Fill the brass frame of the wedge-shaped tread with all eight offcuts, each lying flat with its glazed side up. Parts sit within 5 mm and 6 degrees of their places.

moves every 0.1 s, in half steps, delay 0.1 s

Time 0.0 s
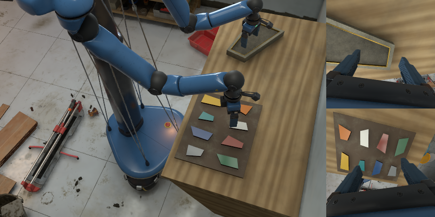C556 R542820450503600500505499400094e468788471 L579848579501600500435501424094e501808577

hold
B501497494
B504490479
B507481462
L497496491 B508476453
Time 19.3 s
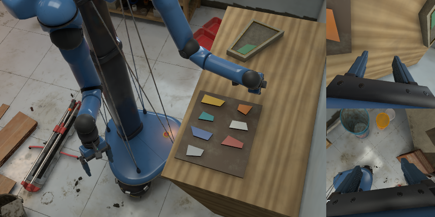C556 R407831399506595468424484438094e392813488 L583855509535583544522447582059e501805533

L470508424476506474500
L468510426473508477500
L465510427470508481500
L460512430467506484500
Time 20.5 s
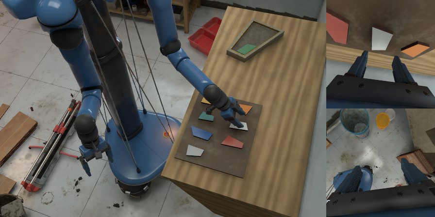C556 R407831399506595468424484438094e392813488 L559864469560579487523499597059e479812543

hold
hold
hold
L500510500498502499500
L500520500
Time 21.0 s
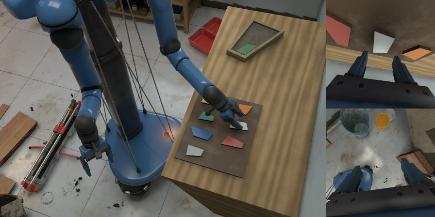C556 R407831399506595468424484438094e392813488 L559865468560579486523500597059e479812543

L501526502
L502524501
L500518500
L501510498
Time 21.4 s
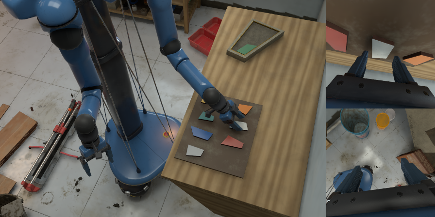C556 R407831399506595468424484438094e392813488 L559871469560579485524500597059e479812543

hold
L500500500
L499500502500500500460
L499500502500500500460
L500500500500500500460
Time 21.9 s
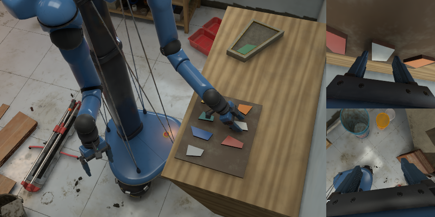C556 R407831399506595468424484438094e392813488 L559872468560579485524500597059e479812543

L500500500500500500460
L500500500500500500460
hold
L500498500
L500492500
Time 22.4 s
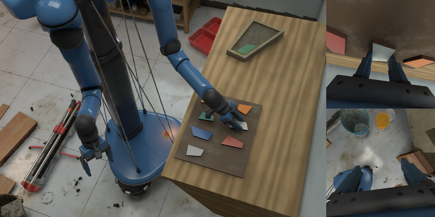C556 R407831399506595468424484438094e392813488 L559872468560579485524501597040e479812543

L500484500
L500472500
L499464502
L499468502
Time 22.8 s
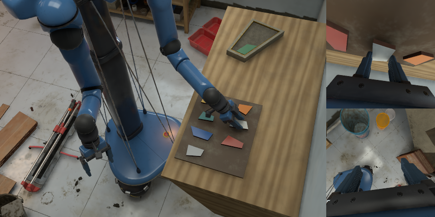C556 R407831399506595468424484438094e392813488 L559869468560579485524501597040e479812543

L500480500
hold
hold
hold
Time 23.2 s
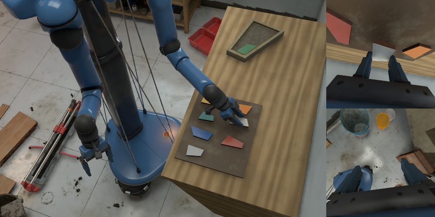C556 R407831399506595468424484438094e392813488 L559864469560579485524500597040e479812543

L504488514500498500500
L513478533500494500500
L524474561500490500500
L534476583500486500500
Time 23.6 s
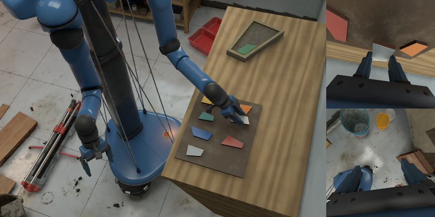C556 R407831399506595468424484438094e392813488 L561861473560579486521501598040e478813547

L539480595500482500500
L539486599501482498500
L537490599501482498500
L536492598500482500500
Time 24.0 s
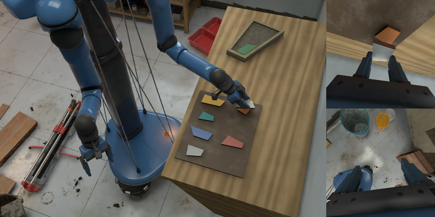C556 R407831400506595468424484438094e392813488 L569857495561579494509501600040e474814553

L536492598502482501500
L537494599502480499500
L539494599501480498500
L539492599500482500500
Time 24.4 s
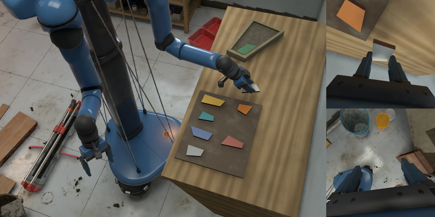C556 R407831399506595468424484438094e392813488 L576856513561579501497501600040e472814554

L539492601502482501500
L539494599502482501500
L539496599501482498500
L539496599501482498500
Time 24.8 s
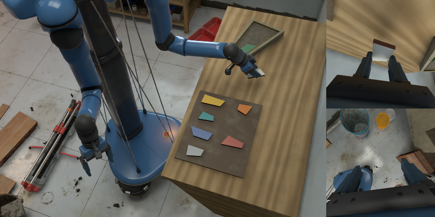C556 R407831399506595468424484438094e392813488 L586855538560579511482501598040e474814554

L540498597502480501500
L541498595502480501500
L541502595500482500500
L540502597500482500500
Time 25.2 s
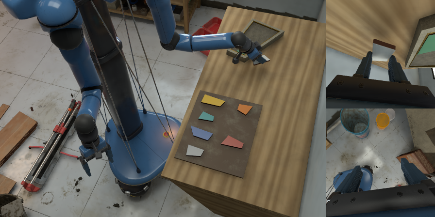C556 R407831399506595468424484438094e392813488 L595855560558579519468500595040e482813555

L539502599502482499500
L539502599502482499500
L537504599500482500500
L537506599500482500500
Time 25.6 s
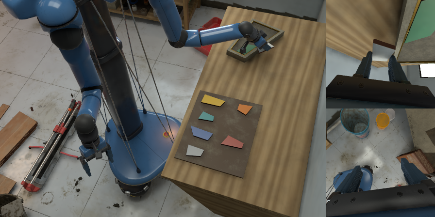C556 R407831399506595468424484438094e392813488 L602855579556579526457500590040e490812557

L540510597500482500500
L539512593500482500500
L534514583500484500500
L527516571502488501500
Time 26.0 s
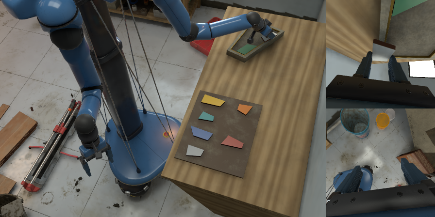C556 R407831400506595468424484438094e392813488 L611858601551579533445500584040e503808563

L517518547502492501500
L510518524
L504512507501498498500
L502502501
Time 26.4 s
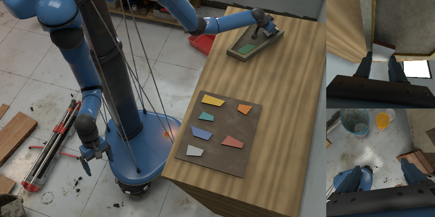C556 R407831400506595468424484438094e392813488 L615863612549579537440500580040e511804568

hold
hold
L499502498
L498506499498500501500
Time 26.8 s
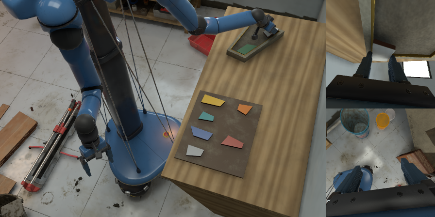C556 R407831399506595468424484438094e392813488 L615863612549579537440500580040e510804567

L498508499
L500508500
L498508499
L498504499
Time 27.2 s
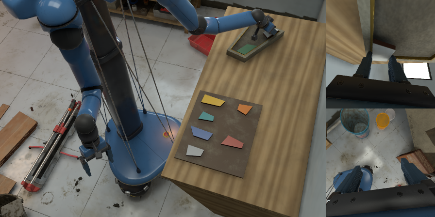C556 R407831400506595468424484438094e392813488 L615864612549579536440501580040e511803568

L500502500
L500500500
hold
hold
L502500501500502500500
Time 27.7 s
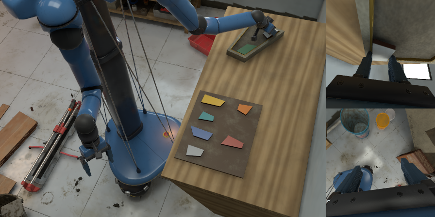C556 R407831400506595468424484438094e392813488 L615865612549579536440501580040e511803568

L504500499
L504500499500502500500
L502500501500502500514
L500500500500500500507
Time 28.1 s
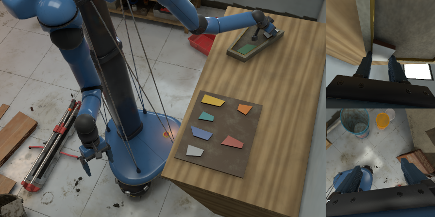C556 R407831400506595468424484438094e392813488 L616866612549579536441501581040e512803568

hold
hold
hold
hold
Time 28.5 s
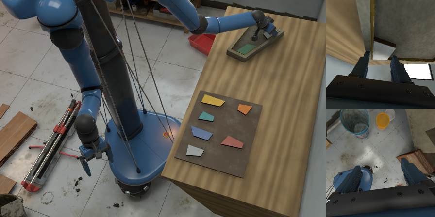C556 R407831399506595468424484438094e392813488 L616866612549579536441501580047e512803568

L498498499
L490484491500502500500
L482470476500506500500
L465466448500510500500
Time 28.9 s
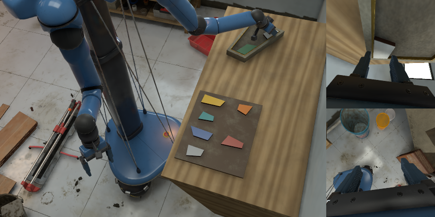C556 R407831400506595468424483438094e392813488 L614862610550579535442500582047e508805566

L451468425500514500515
L445476413500518500500
L444482408500518500500
L444488408499518502500
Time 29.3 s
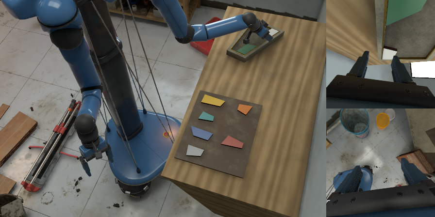C556 R407831399506595468424484438094e392813488 L602856591554579529453500588062e492811559

L443492410499518502500
L441496410500518500500
L439498409500518500500
L439498409499518502500
